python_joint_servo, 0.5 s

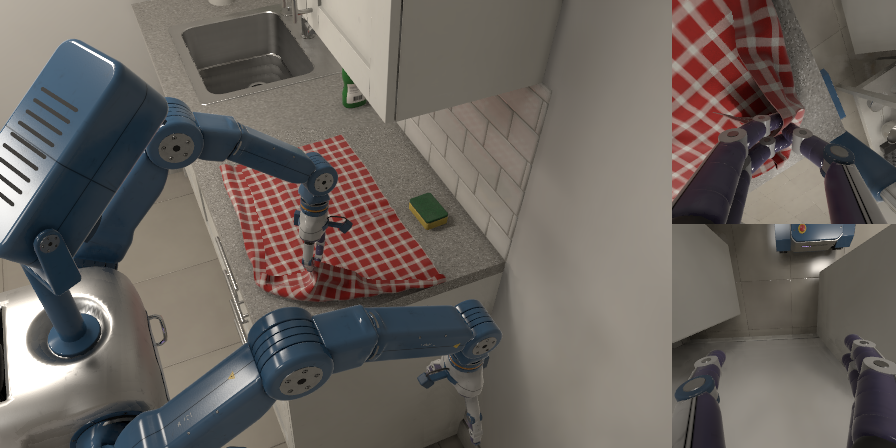R joints 131 0 65 0 -65 -90, 660 -224 1014, 0 0 -100, 0 100 0, 126, tips 0 -75 146, 12 74 147, -12 74 147. L joints 145 1 94 8 -58 49, 535 201 1006, -14 -14 -98, -57 -80 20, 0, tips 0 6 146, 12 -6 148, -12 2 144. Torso joints 717. Camera 253 -686 2095, 25 65 -72, 93 -38 -2
right.servo_j([2.279, -0.001, 1.136, 0.000, -1.126, -1.570])
right.gripper.move(0.126)
right.move_thumb(0.000, -0.075, 0.146)
right.move_index(0.012, 0.074, 0.147)
right.move_middle(-0.012, 0.074, 0.147)
left.servo_j([2.528, 0.023, 1.648, 0.140, -1.012, 0.857])
left.gripper.move(0.000)
left.move_thumb(0.000, 0.006, 0.146)
left.move_index(0.012, -0.006, 0.148)
left.move_middle(-0.012, 0.002, 0.144)
torso.move(0.717)

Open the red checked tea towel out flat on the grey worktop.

right.servo_j([2.278, -0.001, 1.135, 0.001, -1.126, -1.570])
left.servo_j([2.604, -0.076, 1.760, 0.274, -0.944, 1.110])
left.move_thumb(0.000, -0.011, 0.136)
left.move_index(0.012, 0.012, 0.140)
left.move_middle(-0.012, 0.008, 0.141)
